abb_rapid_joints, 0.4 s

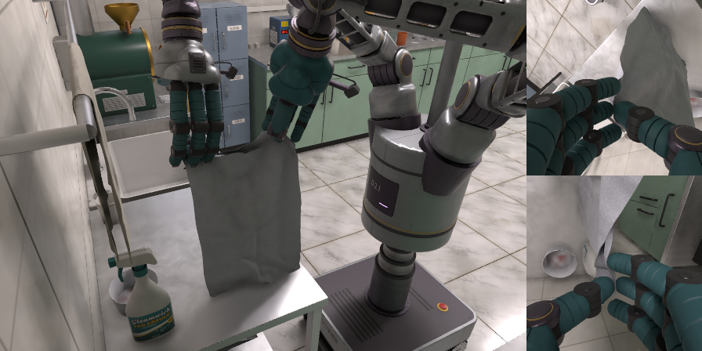R joints -17 52 8 48 -9 73 -74, 870 127 1310, 13 34 -93, -14 93 33, 0, tips 0 -14 231, 37 4 233, 0 13 236, -37 2 233. L joints 49 45 87 92 -42 83 -95, 650 136 1328, 0 -42 -91, 71 64 -30, 0, tips 0 14 231, 37 -4 232, 0 -13 235, -37 -1 233. Torso joints 177. Camera 1034 857 1695, -36 -78 -52, -91 42 0
T_ROB_R: MoveAbsJ [-17.4,51.8,8.2,48.2,-9.3,73.3,-74.2], vmax, fine, tool0;
T_ROB_R: g_MoveTo 0.0;
T_ROB_R: Set_thumb [0.0,-14.5,230.8];
T_ROB_R: Set_index [36.8,3.9,232.6];
T_ROB_R: Set_middle [0.0,13.2,236.3];
T_ROB_R: Set_ring [-36.8,2.3,232.6];
T_ROB_L: MoveAbsJ [48.8,45.5,87.0,92.0,-41.8,83.3,-94.8], vmax, fine, tool0;
T_ROB_L: g_MoveTo 0.0;
T_ROB_L: Set_thumb [0.0,14.2,231.0];
T_ROB_L: Set_index [36.8,-4.1,232.3];
T_ROB_L: Set_middle [0.0,-13.2,235.4];
T_ROB_L: Set_ring [-36.8,-0.9,232.7];
Set_torso [176.7];

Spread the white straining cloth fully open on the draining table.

T_ROB_R: MoveAbsJ [-13.6,50.1,8.2,53.7,-8.9,69.4,-76.0], vmax, fine, tool0;
T_ROB_R: Set_thumb [0.0,-7.0,228.3];
T_ROB_R: Set_index [36.9,3.7,232.6];
T_ROB_R: Set_middle [0.0,3.4,232.4];
T_ROB_R: Set_ring [-36.9,2.3,232.7];
T_ROB_L: MoveAbsJ [46.3,48.1,84.5,94.7,-43.0,77.8,-92.7], vmax, fine, tool0;
T_ROB_L: Set_thumb [0.0,7.4,228.2];
T_ROB_L: Set_index [36.9,-4.0,232.4];
T_ROB_L: Set_middle [0.0,-4.9,232.3];
T_ROB_L: Set_ring [-36.9,-0.6,232.6];
